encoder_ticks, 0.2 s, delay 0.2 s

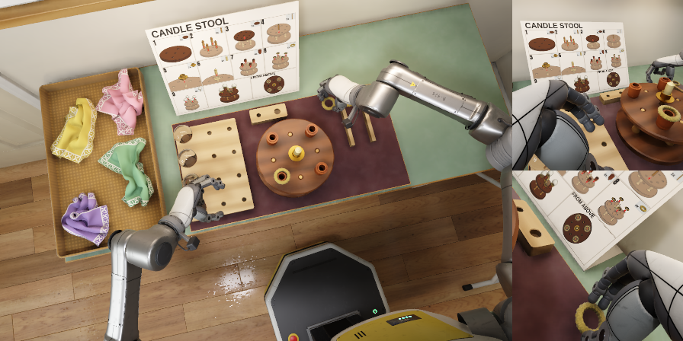R joints 68 47 -69 75 -116 48 -151, 744 -134 55, 2 1 -100, 94 34 2, 35, tips 14 22 134, 26 73 135, 7 74 136, -11 45 67. L joints 15 69 -6 107 -82 58 -160, 529 283 192, -13 -60 -79, -98 20 0, 55, tips 13 -15 134, 26 -86 135, 7 -86 136, -11 -43 71. Torso joints 679. Base. Camera 423 217 1087, 17 -6 -98, -30 -95 0
2822,2579,1263,2906,733,2590,331,35,14,22,134,26,73,135,7,74,136,-11,45,67,2214,2829,1975,3264,1114,2714,228,55,13,-15,134,26,-86,135,7,-86,136,-11,-43,71,679,0,0,2048

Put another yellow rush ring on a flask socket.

2824,2581,1263,2908,735,2592,330,20,14,26,134,26,70,135,7,71,135,-11,45,67,2214,2829,1975,3265,1114,2713,228,55,12,-15,134,26,-86,135,7,-86,136,-11,-44,71,679,0,0,2048
